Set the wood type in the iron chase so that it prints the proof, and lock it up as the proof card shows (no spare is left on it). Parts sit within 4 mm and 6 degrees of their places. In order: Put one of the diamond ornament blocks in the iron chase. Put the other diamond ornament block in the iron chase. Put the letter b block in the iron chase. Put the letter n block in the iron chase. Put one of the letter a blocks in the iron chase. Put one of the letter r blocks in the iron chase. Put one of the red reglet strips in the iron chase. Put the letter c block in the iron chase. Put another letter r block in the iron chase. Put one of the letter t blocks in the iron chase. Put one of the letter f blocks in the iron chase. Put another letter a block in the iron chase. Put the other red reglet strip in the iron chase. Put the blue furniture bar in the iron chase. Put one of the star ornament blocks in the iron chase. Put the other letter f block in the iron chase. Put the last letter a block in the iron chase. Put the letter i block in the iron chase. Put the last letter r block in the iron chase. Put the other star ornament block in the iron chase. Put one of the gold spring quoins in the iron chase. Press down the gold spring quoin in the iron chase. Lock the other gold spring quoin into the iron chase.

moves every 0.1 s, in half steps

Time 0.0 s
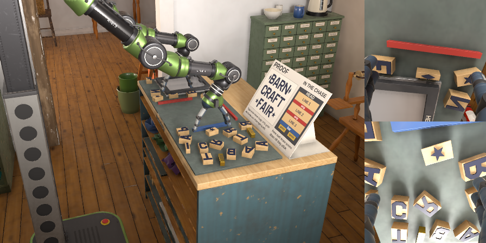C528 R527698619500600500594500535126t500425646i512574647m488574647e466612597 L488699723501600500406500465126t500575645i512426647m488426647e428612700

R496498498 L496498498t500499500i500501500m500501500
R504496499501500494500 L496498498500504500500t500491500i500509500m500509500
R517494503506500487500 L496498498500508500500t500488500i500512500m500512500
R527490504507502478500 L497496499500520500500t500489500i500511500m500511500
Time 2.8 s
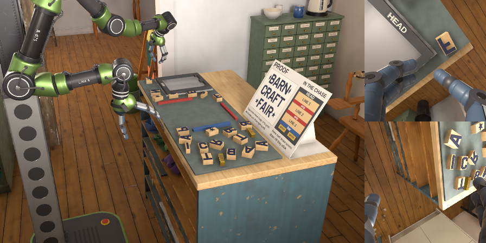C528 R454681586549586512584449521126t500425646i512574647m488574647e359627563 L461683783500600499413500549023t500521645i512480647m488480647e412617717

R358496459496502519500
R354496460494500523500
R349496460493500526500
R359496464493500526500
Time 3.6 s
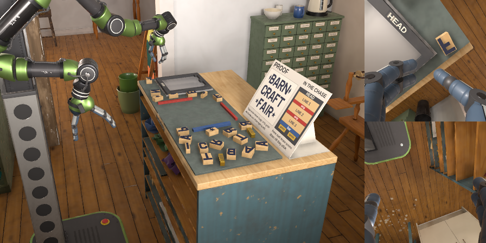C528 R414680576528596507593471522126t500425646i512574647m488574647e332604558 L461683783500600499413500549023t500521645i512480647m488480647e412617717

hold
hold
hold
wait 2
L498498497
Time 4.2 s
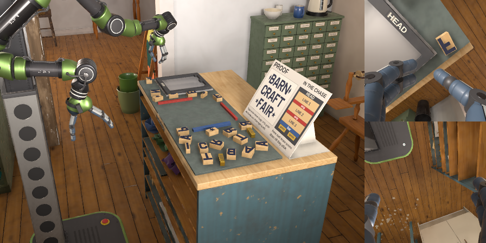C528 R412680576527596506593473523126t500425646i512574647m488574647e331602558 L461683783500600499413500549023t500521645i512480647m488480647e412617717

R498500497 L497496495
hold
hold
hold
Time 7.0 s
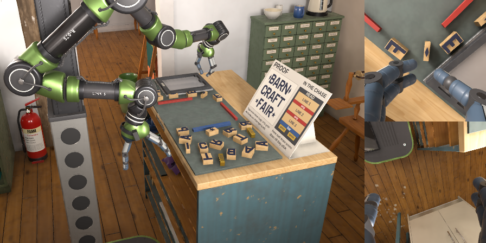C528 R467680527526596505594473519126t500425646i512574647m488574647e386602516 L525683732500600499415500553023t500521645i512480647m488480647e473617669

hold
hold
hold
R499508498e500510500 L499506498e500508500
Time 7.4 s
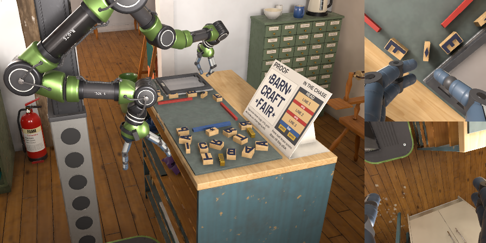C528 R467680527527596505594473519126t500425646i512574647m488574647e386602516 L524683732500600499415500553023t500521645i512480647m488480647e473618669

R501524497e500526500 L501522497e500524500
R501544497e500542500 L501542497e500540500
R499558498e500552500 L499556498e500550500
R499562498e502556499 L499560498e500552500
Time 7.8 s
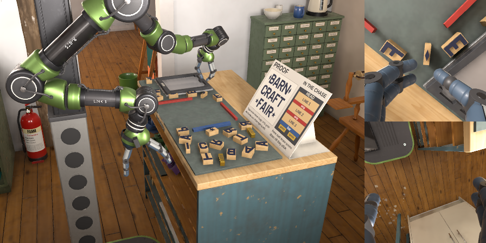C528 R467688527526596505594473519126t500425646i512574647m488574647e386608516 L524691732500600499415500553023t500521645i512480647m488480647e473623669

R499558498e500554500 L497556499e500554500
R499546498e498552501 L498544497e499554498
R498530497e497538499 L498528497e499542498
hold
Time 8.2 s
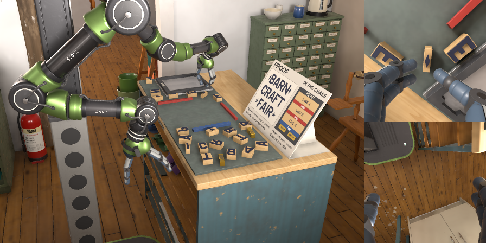C528 R467695527527596505594473519126t500425646i512574647m488574647e386617516 L524698732500600499415500553023t500521645i512480647m488480647e473632669

L499502498
hold
R497500499
hold
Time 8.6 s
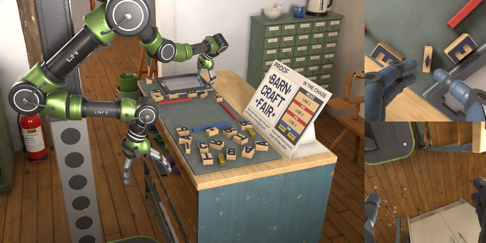C528 R467695527526596505594473519126t500425646i512574647m488574647e386618516 L524698732500600499415500553023t500521645i512480647m488480647e473633669

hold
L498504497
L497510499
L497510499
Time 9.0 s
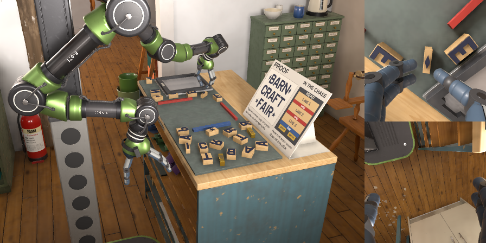C528 R467695527526596505594473519126t500425646i512574647m488574647e386617515 L524700732500600499415500553023t500521645i512480647m488480647e473632669

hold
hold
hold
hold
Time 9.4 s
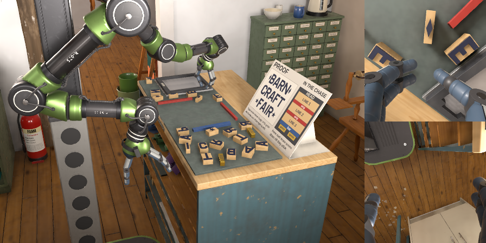C528 R467695527526596505594473519126t500425646i512574647m488574647e386617515 L524700732500600499415500553023t500521645i512480647m488480647e473632669

hold
L488502482
L478506467
L470508455502502499500
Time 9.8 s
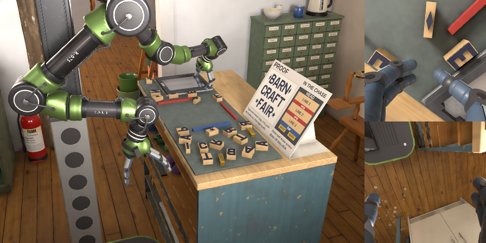C528 R467695528526596505594473519126t500425646i512574647m488574647e386617515 L522701729500600499415500553023t500521645i512480647m488480647e471635667

L469506456
L478516467
L487526480
L496538491
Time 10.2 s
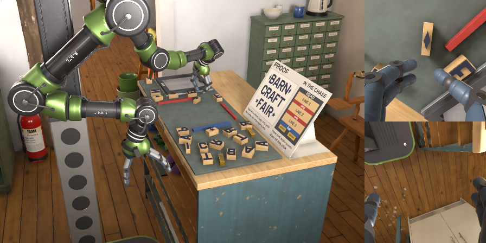C528 R467695527526596505594473519126t500425646i512574647m488574647e386617515 L519704724501600500416500553023t500521645i512480647m488480647e466640662

L498542497
L499538498
L499528498
L498518497
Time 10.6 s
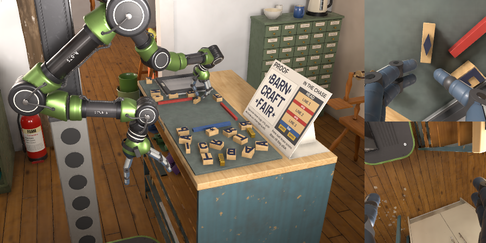C528 R467695528526596505594473519126t500425646i512574647m488574647e386617515 L519710724500600500416500554023t500521645i512480647m488480647e466639663

L498510497
hold
hold
hold
L500480500
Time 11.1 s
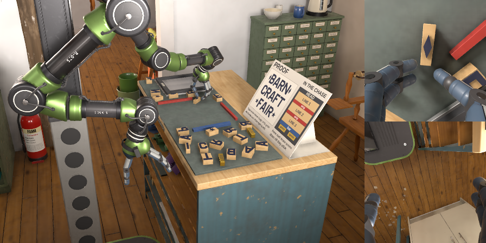C528 R467695527526596505594473519126t500425646i512574647m488574647e386617515 L519712724500600500416500553023t500521645i512480647m488480647e467639663

L501462497
L492460484
L481470467
L472480454
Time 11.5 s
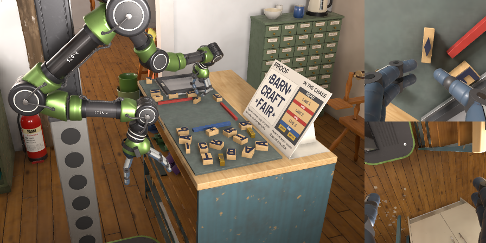C528 R467695527526596505594473519126t500425646i512574647m488574647e386617515 L518706722501600500416500554023t500521645i512480647m488480647e464641660

L469484453500502500500
L477490465
L487494480
hold
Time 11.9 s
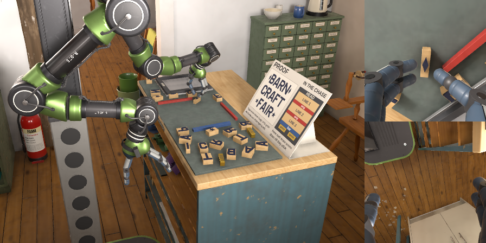C528 R467695527526596505594473519126t500425646i512574647m488574647e386617515 L514704716501600500416500554023t500521645i512480647m488480647e459645655

hold
hold
hold
hold
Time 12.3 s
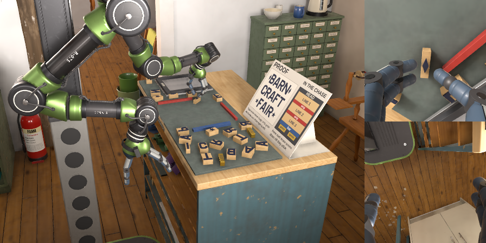C528 R467695527526596505594473519126t500425646i512574647m488574647e386617515 L514704716500600500416500554023t500521645i512480647m488480647e459645655

L500514500498498501500
L500528500498496501500
L501536502
L501532502
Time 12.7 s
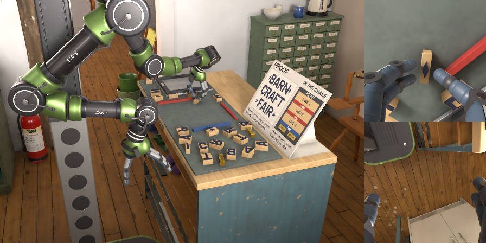C528 R467695527526596505594473519126t500425646i512574647m488574647e386617515 L514709716500600499415500553023t500521645i512480647m488480647e460644656

L500522500
L499514498
hold
hold
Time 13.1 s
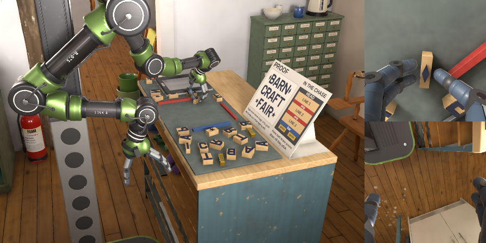C528 R467695527526596505594473519126t500425646i512574647m488574647e386617515 L514712716500600499415500553023t500521645i512480647m488480647e460644657

hold
Lt500496500i500504500m500504500
Li500505500m500505500
Lt500495500i500505500m500505500
Lt500496500i500505500m500505500
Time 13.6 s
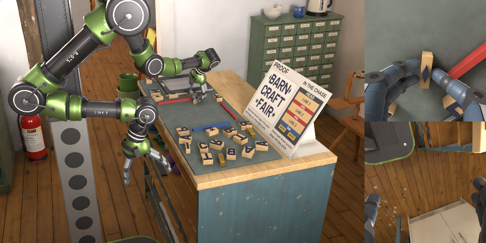C528 R467695527526596505594473519126t500425646i512574647m488574647e386617515 L514712716500600499415500553014t500516645i512485647m488485647e460644657

Lt500496500i500505500m500505500
Lt500498500i500505500m500505500
Lt500498499i500502499m500502499
Lt500493497i500504498m500504498
Lt500489495i500507496m500507496
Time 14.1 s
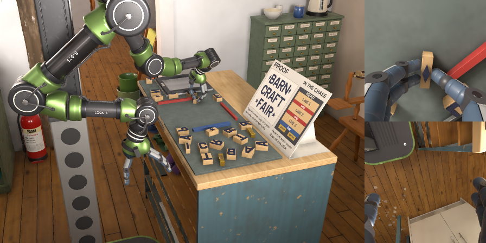C528 R467695527526596505594473519126t500425646i512574647m488574647e386617515 L514712716500600499415500553011t500515645i512487647m488487647e460644656

R499500498
L499496498t500490496i500508497m500508497
L499490498
L499480498
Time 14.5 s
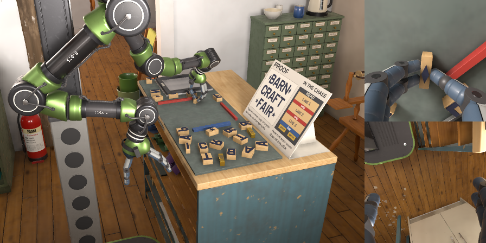C528 R467695527526596505594473519126t500425646i512574647m488574647e386617515 L514711716500600499415500553009t500514644i512487646m488487646e460644656

L499464498
L500448500
L496442508500502500500
L488442518500506500500
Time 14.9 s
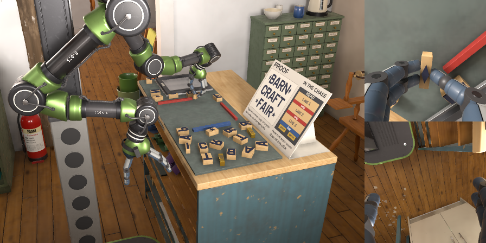C528 R467695527526596505594473519126t500425646i512574647m488574647e386617515 L514704716500600499415501553009t500514644i512487646m488487646e460644656

L474448536500512500500
L464454557500516500500
L448464582500524500500
L437474601500530500500
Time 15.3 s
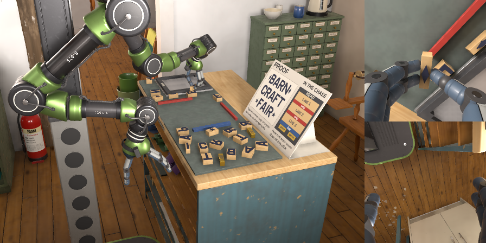C528 R467695527526596505594473519126t500425646i512574647m488574647e386617515 L509696725500600499420501560009t500514644i512487646m488487646e458644659

L428484612501534502500
L426492616503534501500
L424496617503534501500
L425498619502534499500
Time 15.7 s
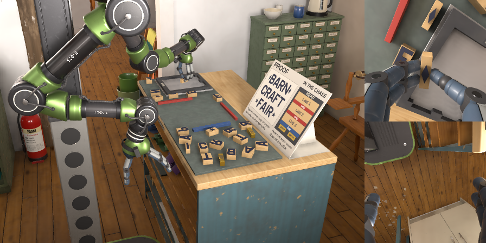C528 R467695527526596505594473519126t500425646i512574647m488574647e386617515 L498694742500600499432501573009t500514644i512487646m488487646e454643666

L423498620502534499500
L423498620503536501500
L423500620503536501500
L425504619503534501500
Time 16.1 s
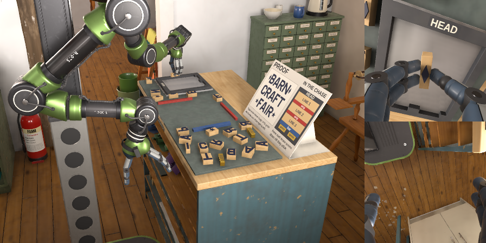C528 R467695527526596505594473519126t500425646i512574647m488574647e386617516 L484694766499600499451501587009t500514644i512487646m488487646e451639676

L434514603502530499500
L444524582502524499500
L460532555502518499500
L474532534502512499500
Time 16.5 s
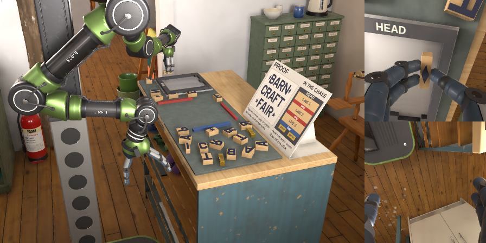C528 R467695528527596505594473519126t500425646i512574647m488574647e386617516 L474698782499600499465501594009t500514644i512487646m488487646e448634686

L487524516
hold
hold
hold
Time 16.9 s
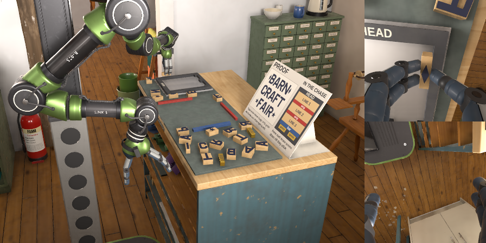C528 R467695528526596505594473519126t500425646i512574647m488574647e386618516 L472701784499600499467501595009t500514644i512487646m488487646e448632688

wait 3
L501498497
hold
hold
L500502500497502499500
L498506501494502499500
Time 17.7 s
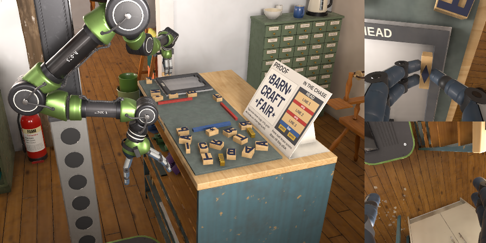C528 R467695528526596505594473519126t500425646i512574647m488574647e386618516 L473702784499600498468501595009t500514644i512487646m488487646e448632688

L498514501
L498520501496500498500
L500520500
L499518498
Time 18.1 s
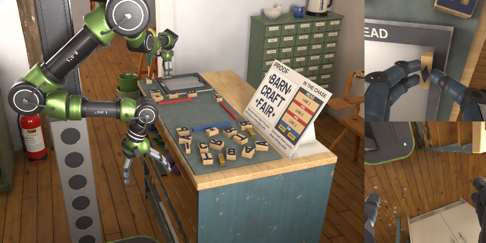C528 R467695528526596505594473519126t500425646i512574647m488574647e386618516 L472705784500600496468504595009t500514644i512487646m488487646e448630691

L498514501
L497512502
L497508502
Lt500492497i500509497m500509497
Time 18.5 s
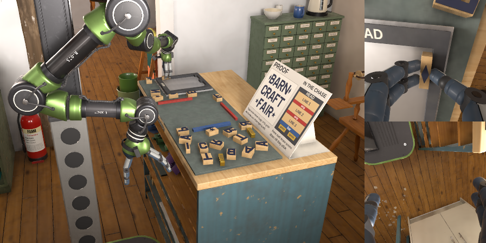C528 R467695528526596505594473519126t500425646i512574647m488574647e386618516 L472708785500600496468504595009t500513644i512487646m488487646e448628692

hold
L499500498
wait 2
Lt500494498i500507497m500507497
Lt500498499i500502499m500502499
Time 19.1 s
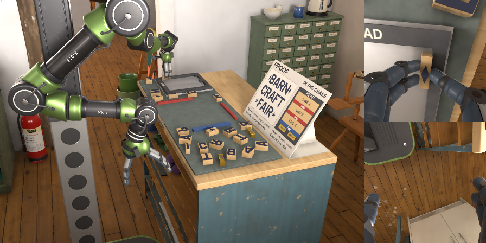C528 R467695527527596505594473519126t500425646i512574647m488574647e386617515 L472708785500600496468504595010t500513644i512487647m488487647e448628692

Lt500501500i500499500m500499500
Lt500502500i500498500m500498500
Lt500504500i500497500m500497500
hold
